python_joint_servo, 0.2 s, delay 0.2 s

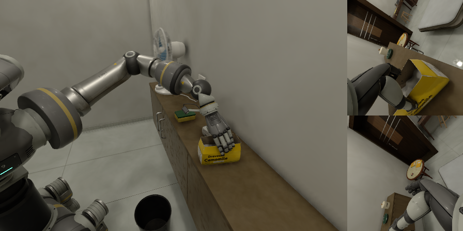R joints 32 61 72 134 -87 88 -58, 492 -380 304, 67 74 -2, 66 -61 -43, 81, tips 13 -10 103, 18 89 104, 3 90 105, -11 90 102, -24 88 86. L joints 5 114 17 92 -47 39 114, 707 427 63, 28 20 -94, -57 82 0, 60, tips 12 -6 105, 18 -81 107, 3 -75 105, -10 -75 102, -24 -78 91. Torso joints 117. Camera 790 -53 457, -41 76 -51, 89 46 -3
right.servo_j([0.563, 1.057, 1.255, 2.332, -1.511, 1.531, -1.015])
right.gripper.move(0.081)
right.move_thumb(0.013, -0.010, 0.103)
right.move_index(0.018, 0.089, 0.104)
right.move_middle(0.003, 0.090, 0.105)
right.move_ring(-0.011, 0.090, 0.102)
right.move_little(-0.024, 0.088, 0.086)
left.servo_j([0.090, 1.986, 0.301, 1.604, -0.818, 0.682, 1.991])
left.gripper.move(0.060)
left.move_thumb(0.012, -0.006, 0.105)
left.move_index(0.018, -0.081, 0.107)
left.move_middle(0.003, -0.075, 0.105)
left.move_ring(-0.010, -0.075, 0.102)
left.move_little(-0.024, -0.078, 0.091)
torso.move(0.117)

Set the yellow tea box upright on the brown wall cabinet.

left.servo_j([0.138, 2.003, 0.301, 1.590, -0.803, 0.731, 2.004])
left.gripper.move(0.044)
left.move_thumb(0.014, -0.024, 0.104)
left.move_index(0.018, -0.076, 0.107)
left.move_middle(0.003, -0.072, 0.105)
left.move_ring(-0.010, -0.074, 0.102)
left.move_little(-0.024, -0.077, 0.091)
